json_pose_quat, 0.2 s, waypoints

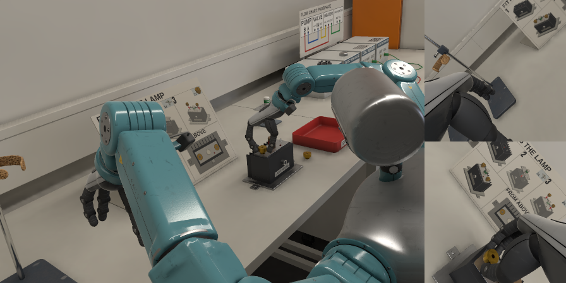R 567 -189 108, 0 0 -100, 96 26 0, 23, tips 15 28 124, 23 66 125, 6 66 125. L 429 398 232, 0 0 -100, -100 0 0, 96, tips 15 12 123, 21 -106 124, 4 -106 125. Base. Camera -86 704 603, 64 -67 -39, -75 -65 -10
{"right": {"position": [0.567, -0.189, 0.108], "rotation": [0.000, -0.607, -0.795, 0.002], "gripper": 0.023, "thumb": [0.015, 0.028, 0.124], "index": [0.023, 0.066, 0.125], "middle": [0.006, 0.066, 0.125]}, "left": {"position": [0.429, 0.398, 0.232], "rotation": [0.000, -0.707, 0.707, 0.000], "gripper": 0.096, "thumb": [0.015, 0.012, 0.123], "index": [0.021, -0.106, 0.124], "middle": [0.004, -0.106, 0.125]}, "base": [0.000, 0.000, 0.000]}

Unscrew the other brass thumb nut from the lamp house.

{"right": {"position": [0.567, -0.188, 0.108], "rotation": [0.001, -0.781, -0.624, 0.002], "gripper": 0.024, "thumb": [0.015, 0.027, 0.124], "index": [0.023, 0.065, 0.125], "middle": [0.006, 0.066, 0.126]}}
